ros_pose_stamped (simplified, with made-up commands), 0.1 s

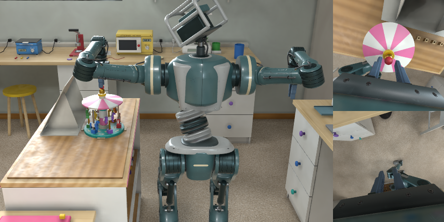R 123 -461 230, 0 0 -100, -100 -1 0, 24. L 197 475 262, 0 -1 -100, 100 1 0, 35. Base. Camera -1696 159 887, 93 -1 -38, 0 -100 0
right_pose: {position: {x: 0.1227, y: -0.4610, z: 0.2301}, orientation: {x: -0.709, y: 0.705, z: 0.001, w: 0.001}}
right_gripper: {position: 0.0239}
left_pose: {position: {x: 0.1966, y: 0.4752, z: 0.2620}, orientation: {x: 0.704, y: 0.710, z: -0.003, w: 0.002}}
left_gripper: {position: 0.0355}
base: {forward: 0.0000, left: 0.0000, turn_left: 0.000}

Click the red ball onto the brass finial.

right_pose: {position: {x: 0.1228, y: -0.4609, z: 0.2303}, orientation: {x: -0.709, y: 0.705, z: 0.001, w: 0.001}}
left_pose: {position: {x: 0.2005, y: 0.4737, z: 0.2820}, orientation: {x: 0.698, y: 0.716, z: 0.005, w: -0.004}}
